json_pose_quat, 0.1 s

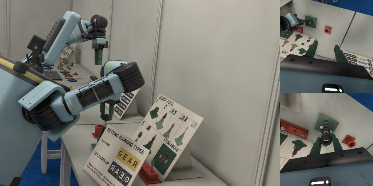R 421 -133 169, 0 0 -100, -34 94 0, 35. L 500 88 392, -5 -16 -99, 31 94 -16, 55. Camera -438 -1363 634, 63 74 -22, 77 -63 9
{"right": {"position": [0.421, -0.133, 0.169], "rotation": [0.001, -0.172, 0.985, 0.001], "gripper": 0.035}, "left": {"position": [0.500, 0.088, 0.392], "rotation": [0.011, -0.158, -0.984, 0.082], "gripper": 0.055}}

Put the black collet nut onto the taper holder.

{"right": {"position": [0.421, -0.133, 0.164], "gripper": 0.025}, "left": {"position": [0.499, 0.088, 0.391]}}
